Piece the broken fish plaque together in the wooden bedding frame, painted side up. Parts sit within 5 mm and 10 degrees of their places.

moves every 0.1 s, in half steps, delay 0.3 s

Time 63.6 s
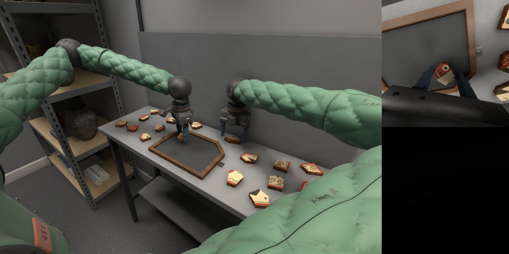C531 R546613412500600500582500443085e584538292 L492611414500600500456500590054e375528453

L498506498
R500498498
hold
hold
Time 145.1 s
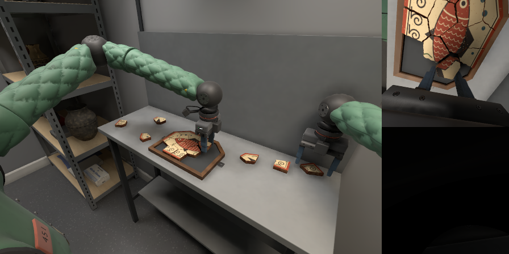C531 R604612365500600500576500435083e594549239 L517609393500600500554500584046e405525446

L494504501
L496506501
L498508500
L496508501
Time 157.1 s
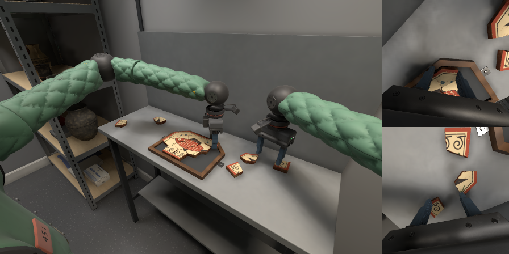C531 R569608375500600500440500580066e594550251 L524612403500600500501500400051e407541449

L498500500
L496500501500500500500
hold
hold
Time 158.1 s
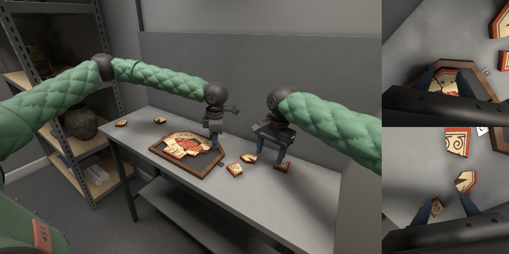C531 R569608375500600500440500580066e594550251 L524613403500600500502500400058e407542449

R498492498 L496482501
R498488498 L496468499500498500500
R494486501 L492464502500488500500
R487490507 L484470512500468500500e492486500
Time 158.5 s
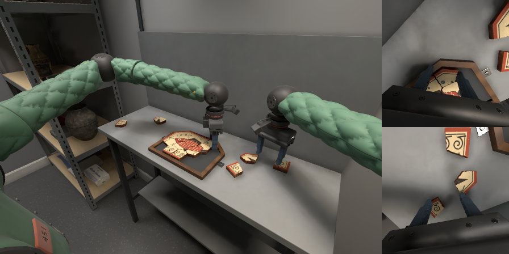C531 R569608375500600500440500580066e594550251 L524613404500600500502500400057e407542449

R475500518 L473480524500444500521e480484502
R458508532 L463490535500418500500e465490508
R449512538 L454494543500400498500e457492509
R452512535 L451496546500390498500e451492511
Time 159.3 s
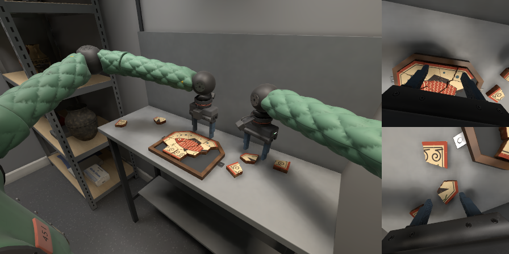C531 R559609383500600500440500580066e593549261 L513606415500600500580500440078e394534451

L451496546500390500500e456492504
L449496546500388500500e456494504
L450498544500390500500e457492501
L448498544500390500500e457490499
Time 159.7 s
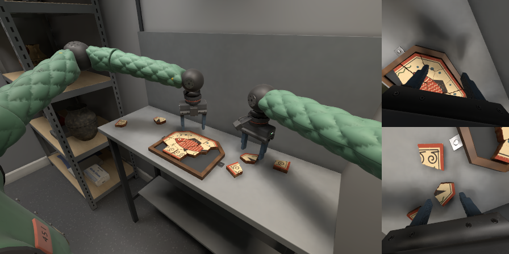C531 R558610384500600500440500580066e593550263 L504606423500600500600500509078e382530452

L447496540500390500500
L445498537500390500500
L445498537500390500500e456492497
L447498538500390500500
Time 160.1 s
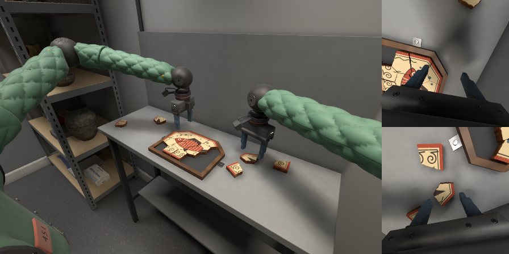C531 R557610384500600500440500580066e593550263 L493606433500600500560500580078e370527452

L447496540500388502500
L448498542500388502500e464494496
L450496544502390500500e468488493
L451496548502390500500e468494495
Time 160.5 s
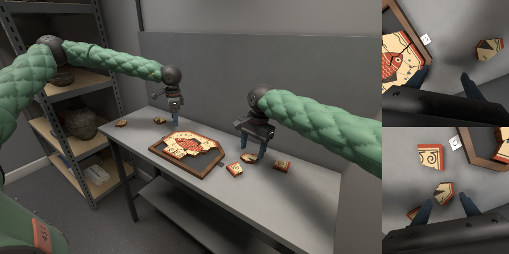C531 R557610384500600500440500580066e593550263 L480606443500600500471500596078e357524452

L455500547500400500500e472500496
L455504549500416500500
R500498498 L458508550500436502500
L461510547500462502500
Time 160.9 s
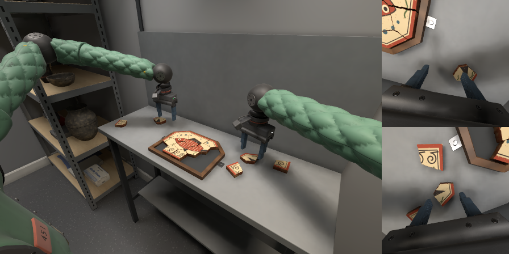C531 R557610384500600500440500580066e593550263 L470606453500600500411500545078e347522450

L468514540500482500500
L475510528
L485504516
L493500506
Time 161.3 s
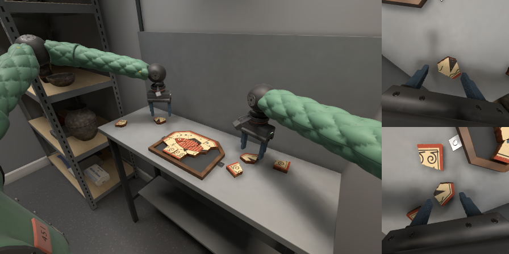C531 R557610384500600500440500580066e593550263 L461608463500600500400500505078e339523449

hold
hold
hold
hold
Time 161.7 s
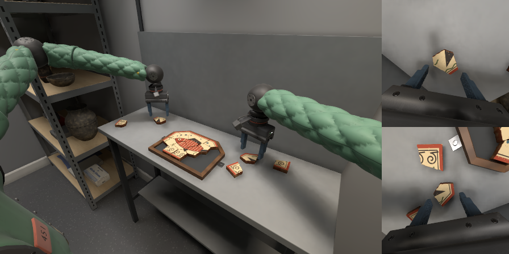C531 R557610384500600500440500580066e593550263 L459610467500600500400500504078e336525449

L499496496
R502498498 L501496496
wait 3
R499500496
R499504496
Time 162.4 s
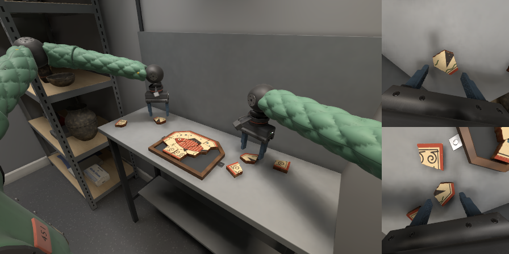C531 R558610384500600500440500580066e593550263 L459610466500600500400500505078e336525449

R500510498
R500512498
R500512498
R500512498
R498508498
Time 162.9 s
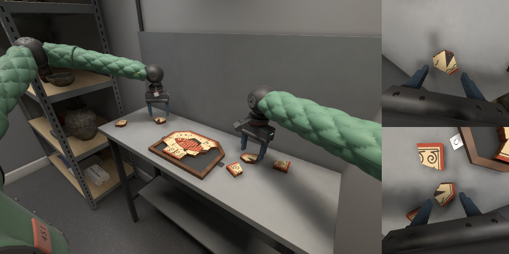C531 R558611384500600500440500580066e593551263 L459610466500600500400500505078e336525449

R498504498
hold
hold
R500498498
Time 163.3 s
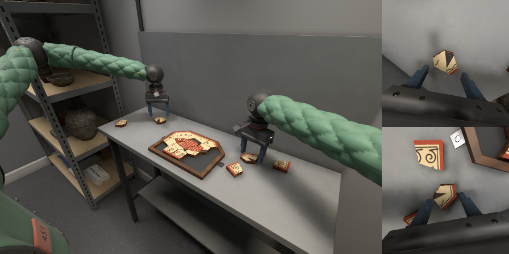C531 R558614384500600500440500580066e593552263 L459610466500600500400500505078e336525449

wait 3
R500496498502500500460
R500496498502500500460
R500498498500500500460
R500498498500500500490
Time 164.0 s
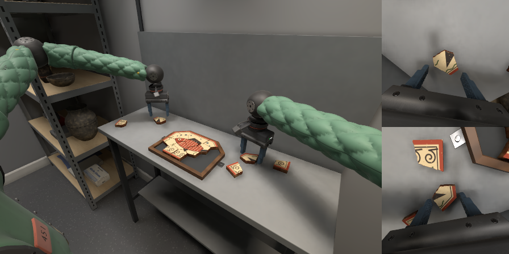C531 R558615384500600500440500580066e593552263 L459610466500600500400500505078e336525449

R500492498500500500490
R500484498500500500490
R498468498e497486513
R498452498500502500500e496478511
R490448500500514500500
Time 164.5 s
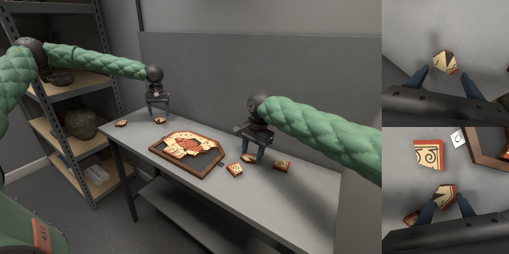C531 R558614384500600500440500580053e593552262 L459610466500600500400500505078e336525449

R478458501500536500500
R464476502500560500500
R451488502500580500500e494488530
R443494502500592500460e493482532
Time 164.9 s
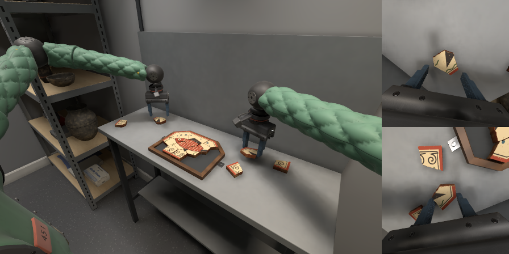C531 R557606384500600500443500582054e593548263 L459610466500600500400500505078e336525449

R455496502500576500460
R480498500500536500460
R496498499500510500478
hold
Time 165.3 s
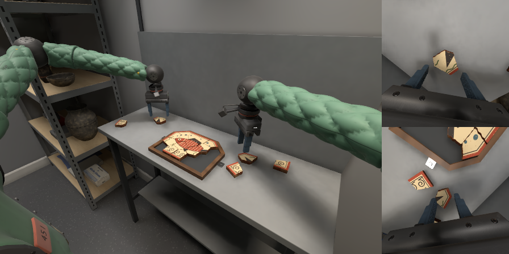C531 R549603385500600500486500599043e592544266 L459610466500600500400500505078e336525449

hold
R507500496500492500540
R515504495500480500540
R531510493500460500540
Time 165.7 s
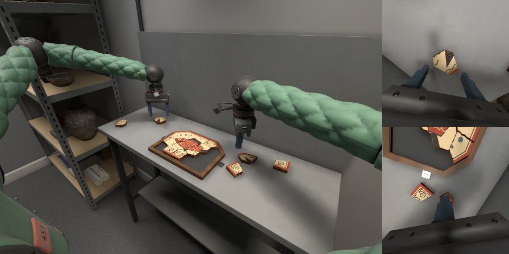C531 R545603385500600500512500599000e591543268 L459610466500600500400500505078e336525449

R543514491500444500538
R541514491500446500500e504520491
R531510493500460500500e502510498
R518502496500478500500
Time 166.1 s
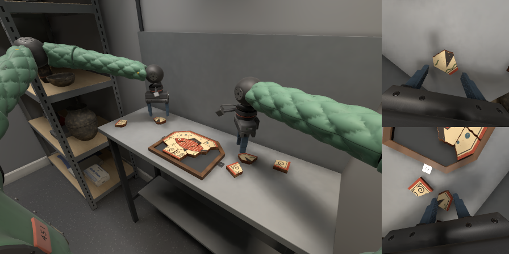C531 R548605385500600500496500600046e592545266 L459610466500600500400500505078e336525449

R505498497500492500500
hold
R500498498
hold
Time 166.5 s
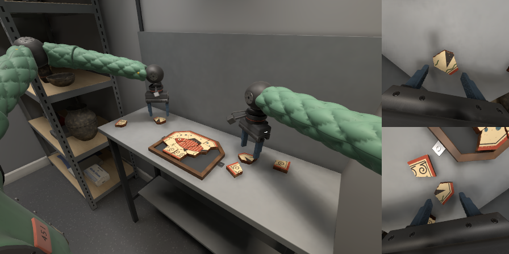C531 R555607384500600500466500594065e593547263 L459610466500600500400500505078e336525449

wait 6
R500502498500498500500
R500508498
R500516498500498500500
R500520498
R500522498502498500500
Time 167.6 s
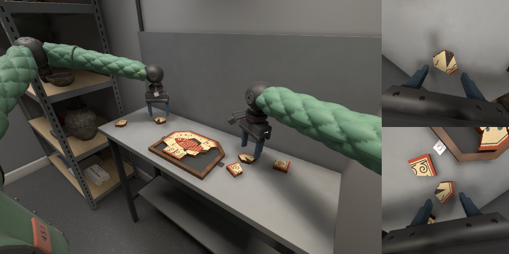C531 R555608384500600500465500594065e593548263 L459610466500600500400500505078e336525449

R500520498
R498514498
R498506498
R500502498
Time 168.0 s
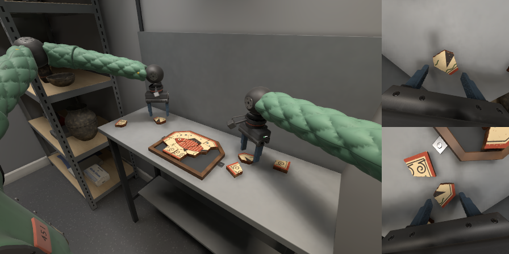C531 R555612384500600500464500593065e593550263 L459610466500600500400500505078e336525449

hold
hold
hold
hold
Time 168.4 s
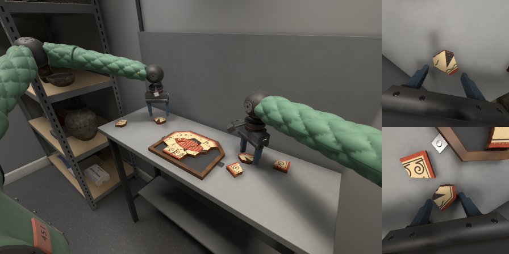C531 R555615384500600500463500593065e593551263 L459610466500600500400500505078e336525449

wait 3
R502496498500500500460
R502496498500500500460
R500498498500500500460
R498498498500500500490
R498492498500500500490
R500484498500500500490
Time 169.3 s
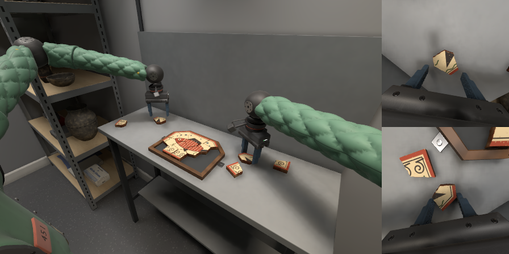C531 R556615384500600500463500593053e593551263 L459610466500600500400500505078e336525449

R500468498
R498452498500502500500e496482511
R489450498500514500500e495480515
R480460500500532500500e496482517
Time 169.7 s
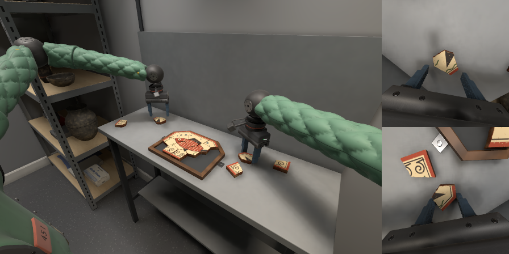C531 R556614384500600500463500593052e593551263 L459610466500600500400500505078e336525449

R464476502500554500500e495486524
R450488505500576502500e494488530
R442494505500590502500e493488534
R438494505500596500500e492486539
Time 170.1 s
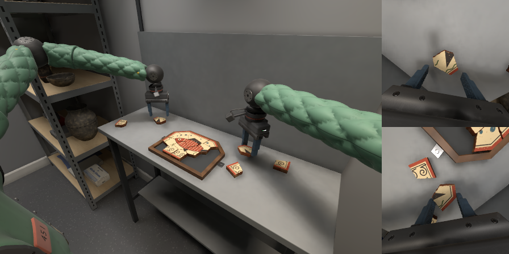C531 R554605384500600500474500597052e593546263 L459610466500600500400500505078e336525449

R437500503500596500500e489490545
R437506503500598502500e491492541
R440508505500594502500e491492541
R446510504500586500500e491496541
